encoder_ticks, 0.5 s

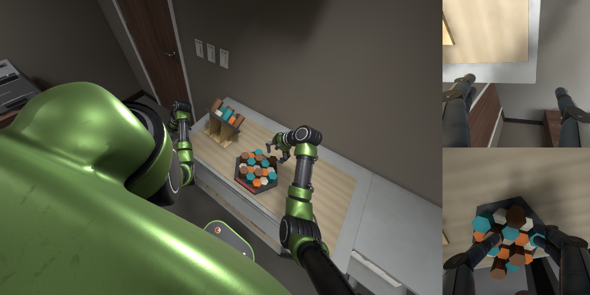R joints -25 27 87 33 -91 130, 572 71 164, -1 -1 -100, -14 -99 1, 54, tips 0 -36 145, 12 36 147, -12 36 146. L joints 45 17 89 -37 -114 -64, 389 621 87, 15 19 -97, -98 18 -11, 126, tips 0 75 145, 12 -74 147, -12 -74 147. Torso joints 717. Base. Camera 89 46 849, 43 34 -84, 62 -78 0
1767,2355,3043,2419,1016,3531,54,0,-36,145,12,36,147,-12,36,146,2562,2245,3065,1630,751,1323,126,0,75,145,12,-74,147,-12,-74,147,717,0,0,2048

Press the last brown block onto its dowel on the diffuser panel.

1881,2359,3107,2422,966,3573,56,0,-37,146,12,36,147,-12,36,146,2563,2245,3064,1630,752,1323,126,0,75,145,12,-74,147,-12,-74,147,717,0,0,2048
